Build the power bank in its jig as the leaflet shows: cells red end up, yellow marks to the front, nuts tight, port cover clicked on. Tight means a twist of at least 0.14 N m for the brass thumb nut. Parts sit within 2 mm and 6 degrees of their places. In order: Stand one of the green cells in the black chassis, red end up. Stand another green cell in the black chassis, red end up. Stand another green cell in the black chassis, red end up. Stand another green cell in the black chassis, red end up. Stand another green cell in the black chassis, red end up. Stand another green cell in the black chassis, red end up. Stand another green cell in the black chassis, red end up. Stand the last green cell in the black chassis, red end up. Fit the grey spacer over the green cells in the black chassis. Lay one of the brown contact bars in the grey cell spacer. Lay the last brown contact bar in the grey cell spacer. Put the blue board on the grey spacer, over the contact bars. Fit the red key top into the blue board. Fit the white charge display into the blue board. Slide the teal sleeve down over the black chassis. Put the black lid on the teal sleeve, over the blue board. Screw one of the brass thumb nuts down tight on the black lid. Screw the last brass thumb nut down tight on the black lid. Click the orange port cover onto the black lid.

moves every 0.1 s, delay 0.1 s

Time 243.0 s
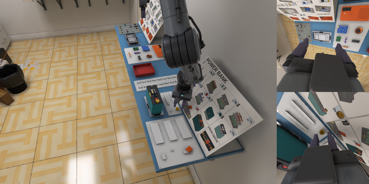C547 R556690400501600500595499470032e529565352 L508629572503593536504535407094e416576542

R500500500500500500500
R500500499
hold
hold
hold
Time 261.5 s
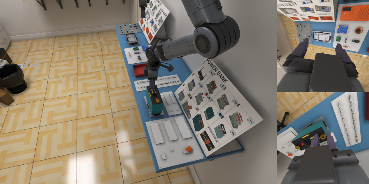C547 R519670422500600500503500600028e554561360 L508629572503593536504535407094e416576542

hold
R500500500500501500482
hold
hold
hold
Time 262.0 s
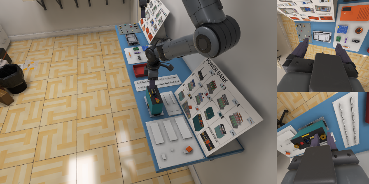C547 R518670422500600500504500600026e554561360 L508629572503593536504535407094e416576542

hold
R500500500
R500500500
hold
R500500500500507500500
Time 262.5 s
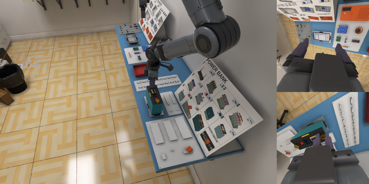C547 R519670422500600500505500600017e554561360 L508629572503593536504535407094e416576542

R500500500500521500500
R500500500500535500500
R500500500500546500500
R500500500500552500500
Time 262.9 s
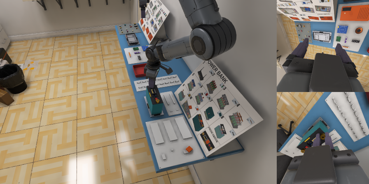C547 R519670422500600500559500581017e549561357 L508629572503593535504535407094e416576542

R500500500500554500500
R500500500500554500500
R500500500500554500500
R500500500500554500500e478501493
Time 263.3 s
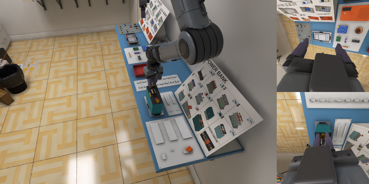C547 R519670422500600500599500511017e539562352 L508629572503593535504535407094e416576542

R500500500500554500500
R500500500500554500500
R500500500500554500500
R499500500500554500500
